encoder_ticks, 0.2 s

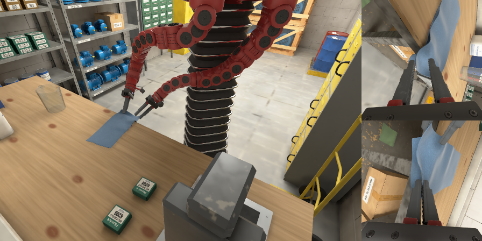R joints 111 27 17 -12 47 -26 -63, -13 -590 907, 73 -31 -61, 56 -24 79, 3. L joints -102 12 -1 12 -33 -13 -49, 45 -507 912, 15 -77 -62, 12 -61 79, 27. Torso joints 847. Camera 976 -476 1583, -77 19 -62, 22 98 2
3311,2358,2244,1909,2588,1756,1329,3,892,2188,2034,2181,1671,1902,1488,27,847

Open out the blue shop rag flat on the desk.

3310,2361,2247,1906,2579,1756,1329,3,893,2178,2029,2196,1677,1893,1469,40,847
